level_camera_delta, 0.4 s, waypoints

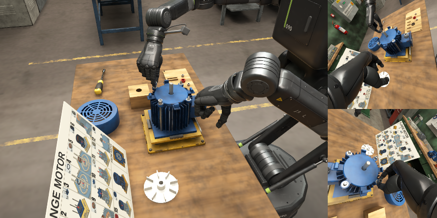R -41 493 754, 0 100 0, -32 0 -95, 2, tips 16 34 124, 17 57 126, 6 45 63, -10 43 56, -22 42 51. L 125 460 508, 0 100 0, 72 0 -69, 22, tips 15 -21 124, 15 -72 125, 6 -44 74, -10 -40 66, -21 -39 59. Base. Camera 702, -1 64 77, 100 1 0

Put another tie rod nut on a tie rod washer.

R500501500499500500498t502511497i501489496m500500500r500500500l500500500 L500500500500500499499t500500500i500499500m500500500r500500500l500500500 B500500499
